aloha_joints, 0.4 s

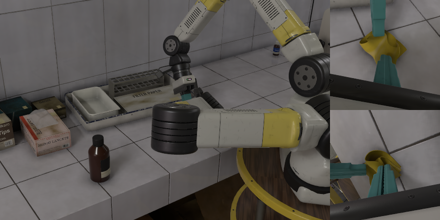R joints 37 41 15 107 2 58 -55, 462 -248 25, -29 48 -83, 43 -71 -56, 2. L joints 30 76 64 136 50 -32 -134, 422 -182 20, 12 -70 -70, -99 -17 -1, 0. Camera 313 1186 841, 14 -87 -48, -98 -17 2
[0.522, 1.318, 1.114, 2.380, 0.872, -0.562, -2.333, 0.00, 0.651, 0.712, 0.265, 1.862, 0.035, 1.006, -0.956, 0.01]

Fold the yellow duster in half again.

[0.518, 1.319, 1.107, 2.377, 0.875, -0.567, -2.333, 0.00, 0.636, 0.733, 0.253, 1.818, 0.020, 1.051, -0.941, 0.00]
